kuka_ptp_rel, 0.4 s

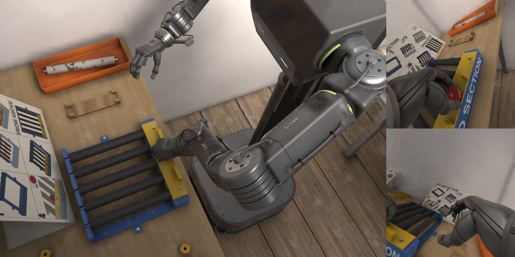R joints -30 49 -10 124 -8 -9 70, 398 -201 982, 43 51 -75, 86 2 51, 50, tips 12 8 105, 20 70 106, 5 71 105, -9 33 56, -18 33 50. L joints 82 20 -137 106 9 -42 104, 420 27 876, 0 0 -100, -80 60 0, 25, tips 13 -19 104, 21 -57 105, 5 -58 105, -8 -34 50, -17 -33 45. Torso joints 866. Base. Camera 601 460 1905, -25 -41 -88, -91 41 7

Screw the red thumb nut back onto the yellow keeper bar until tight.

R: PTP_REL {A1 -0.07, A2 -0.04, A3 0.04, A4 0.05, A5 -0.04, A6 0.00, A7 -0.03}
R: GRIP(50.1)
L: PTP_REL {A1 2.21, A2 -3.36, A3 -2.45, A4 -15.50, A5 -15.32, A6 43.26, A7 -19.10}
L: GRIP(11.8)
L: SET_thumb({thumb_x -1.8, thumb_y 15.6, thumb_z 6.4})
L: SET_index({index_x 0.7, index_y -8.1, index_z 2.4})
L: SET_middle({middle_x -0.3, middle_y -7.5, middle_z 3.4})
L: SET_ring({ring_x -0.9, ring_y -0.9, ring_z -1.9})
L: SET_little({little_x -0.2, little_y -1.1, little_z -1.8})
